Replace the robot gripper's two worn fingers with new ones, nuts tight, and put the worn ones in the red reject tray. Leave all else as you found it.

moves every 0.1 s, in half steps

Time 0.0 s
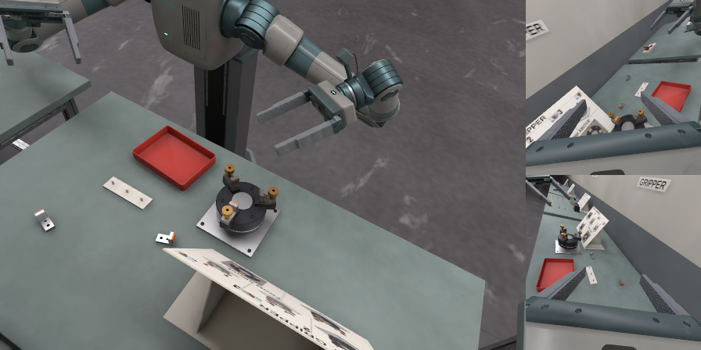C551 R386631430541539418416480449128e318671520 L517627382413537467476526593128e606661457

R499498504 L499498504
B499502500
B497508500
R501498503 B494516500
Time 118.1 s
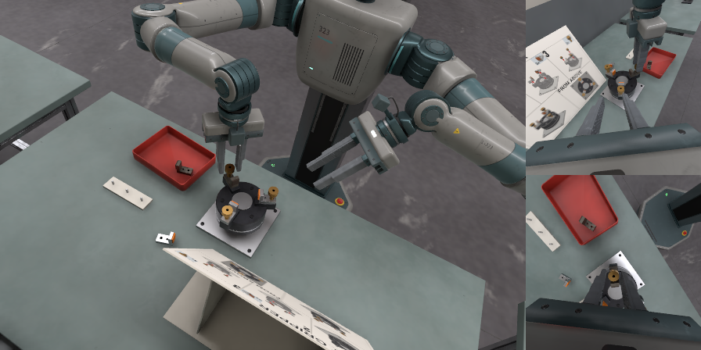C551 R498668389499600500598500522033e447615455 L546648372429569485479500598043e672626363

R499498504498624499500
R499498504498640499500e499486504
R499498504500646500500
R499498504500648500500
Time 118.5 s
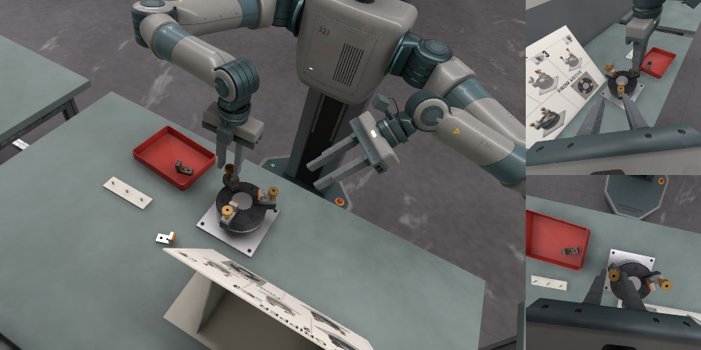C551 R498668389499600500585501447033e447613456 L546648372429569485479500598043e672626363

R501498503500648500500
R501498503498648499500
R501498503498648499500
R499498504498648499500
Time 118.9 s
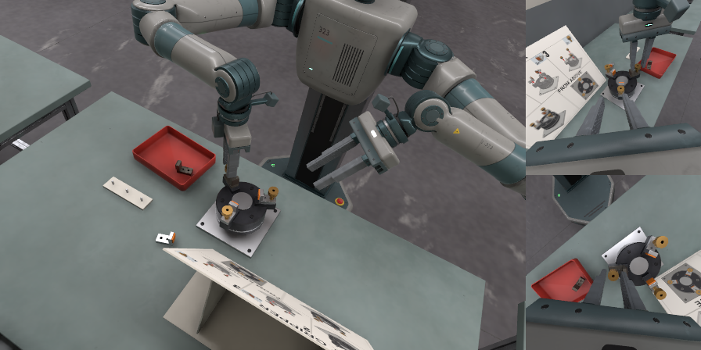C551 R499668389500600500518500402033e447611456 L546648372429569485479500598043e672626363

R499498504500648500500
R499498504500648500500
R499498502500648500500
R499498502498648499500
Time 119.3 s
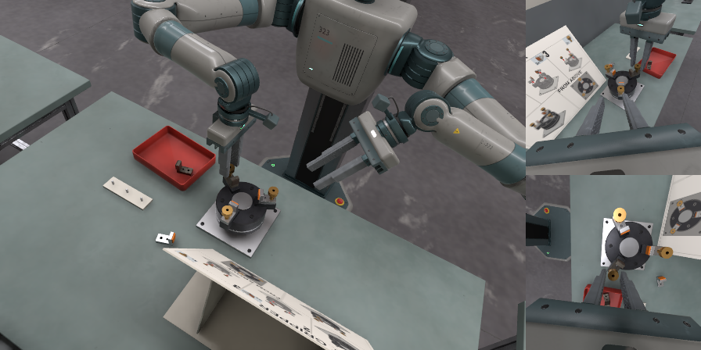C551 R498668389500600501439500421033e447610456 L546648372429569485479500598043e672626363

R499498502498648499500e502484501
R500498504497648501500
R500498504500648500500
R500498504500648500500
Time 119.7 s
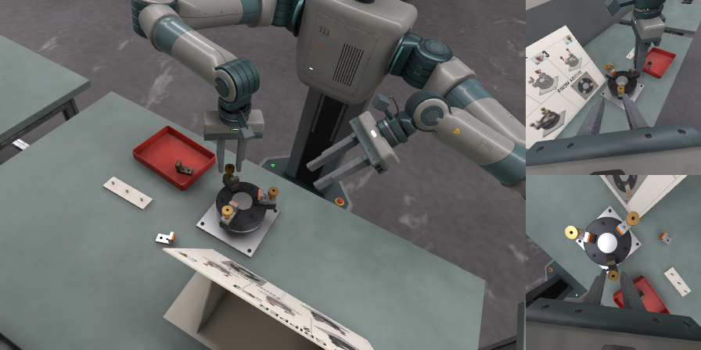C551 R499668390500600500400500492033e447607457 L546648372429569485479500598043e672626363

R499498502498648499500
R499500502500648500500
R499498504500648500500
R499498502500648500500e504480500
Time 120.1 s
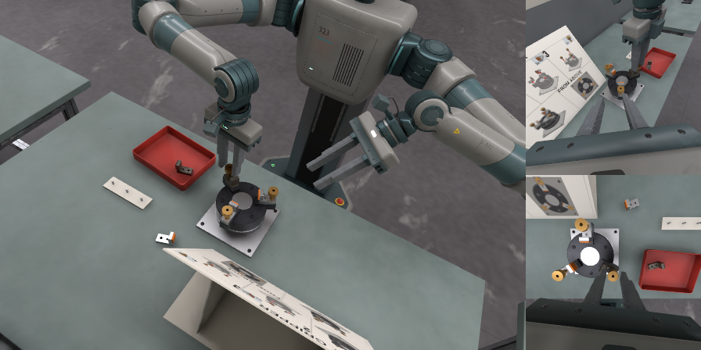C551 R499668389500600500427500569033e447605457 L546648372429569485479500598043e672626363

R499498502499646502500
R499498502499646502500
R500498504499648502500
R500498504498640499500
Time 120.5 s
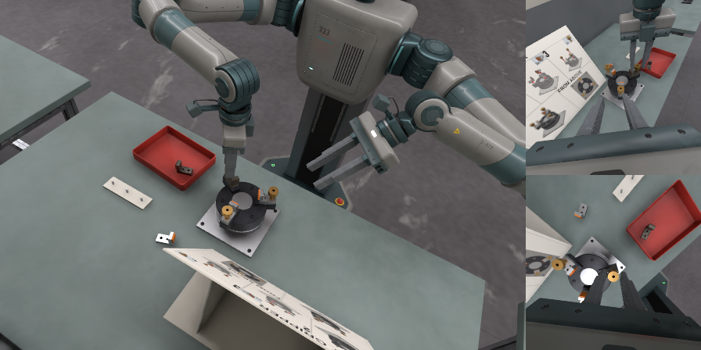C551 R499668389499600500501500600033e448601457 L546648372429569485479500598043e672626363

R499498504498602499500
hold
R499498502500522500500
R499498502500506500467
